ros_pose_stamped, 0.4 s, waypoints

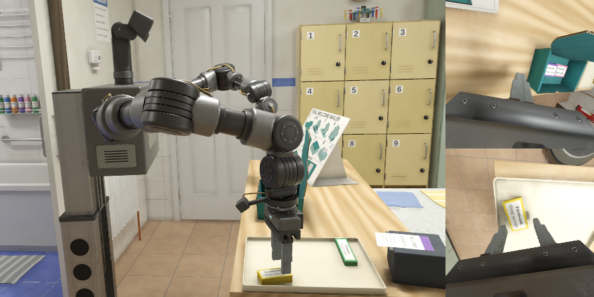R 474 -553 46, -1 0 -100, -14 99 0, 55. L 587 108 118, 13 -40 -91, -19 -91 38, 0. Base. Camera 318 -1365 472, 4 98 -20, 100 -5 -3
right_pose: {position: {x: 0.4741, y: -0.5526, z: 0.0463}, orientation: {x: 0.068, y: -0.998, z: 0.001, w: 0.003}}
right_gripper: {position: 0.0550}
left_pose: {position: {x: 0.5869, y: 0.1083, z: 0.1178}, orientation: {x: 0.973, y: -0.078, z: 0.085, w: 0.200}}
left_gripper: {position: 0.0000}
base: {forward: 0.0000, left: 0.0000, turn_left: 0.000}

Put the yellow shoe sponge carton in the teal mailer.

right_pose: {position: {x: 0.4726, y: -0.5542, z: 0.0222}, orientation: {x: 0.068, y: -0.998, z: 0.001, w: 0.002}}
left_pose: {position: {x: 0.5871, y: 0.1087, z: 0.1176}, orientation: {x: 0.973, y: -0.078, z: 0.085, w: 0.200}}
